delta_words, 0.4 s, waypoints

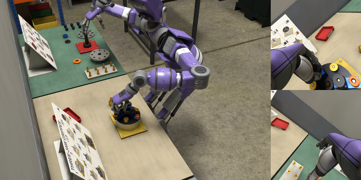R -266 880 1647, 0 100 0, -90 0 -43, 96, tips 15 -12 123, 21 106 124, 4 106 125, -13 107 122. L -102 1091 1160, 1 100 0, 97 -1 23, 18, tips 14 -30 124, 24 -64 125, 5 -63 125, -10 -42 56. Base. Camera 1211, -1 64 77, 100 2 0

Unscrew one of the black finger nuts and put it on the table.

R right 0 L left 1 up 1 away 1 ccw 49 close 15t505466484i497517493m500516492r500499499 B500500500
